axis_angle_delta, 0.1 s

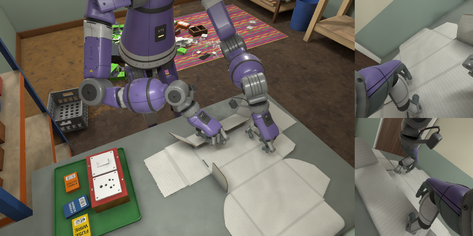R 481 -64 33, 15 6 -99, 91 38 16, 29, tips 16 17 107, 16 78 107, 6 44 74, -10 40 66. L 571 70 18, -9 0 -100, -100 -2 9, 29, tips 16 -17 107, 16 -77 107, 6 -44 74, -10 -41 66. Base. Camera 820 -409 677, -58 35 -74, 54 84 -3

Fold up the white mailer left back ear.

right position: 0.1 0.0 -0.6; rotation: 0.59 -0.44 -0.67 0.1; gripper: 3.1; thumb: 0.1 -0.2 0.1; index: 0.0 0.0 0.0; middle: 0.0 -0.1 0.0; ring: 0.0 0.0 0.0
left position: 0.1 0.1 -0.6; rotation: -0.10 -0.08 -0.99 3.3; gripper: 2.9; thumb: 0.0 0.0 0.0; index: 0.0 0.1 0.0; middle: 0.0 0.0 0.1; ring: 0.0 0.0 0.0
base: 0.0 0.0 0.0
